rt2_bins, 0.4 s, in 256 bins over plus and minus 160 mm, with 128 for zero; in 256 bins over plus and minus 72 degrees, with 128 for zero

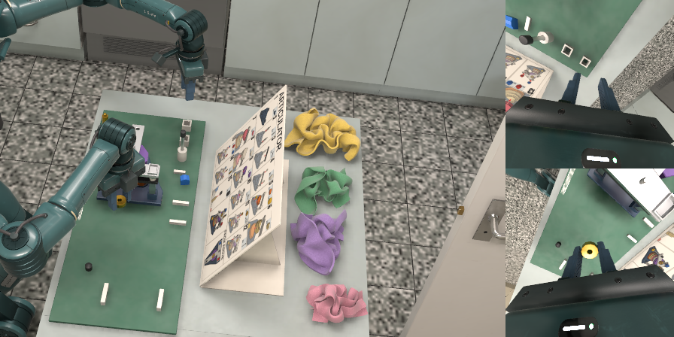R 448 -120 145, 0 1 -100, 67 75 1, 29. L 556 266 136, 0 0 -100, -34 94 0, 34. Base. Camera 672 -1226 1543, 4 66 -75, 99 6 10

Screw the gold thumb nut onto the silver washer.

0 126 159 146 128 128 155 254 128 128 128 128 128 128 176 128 128 128
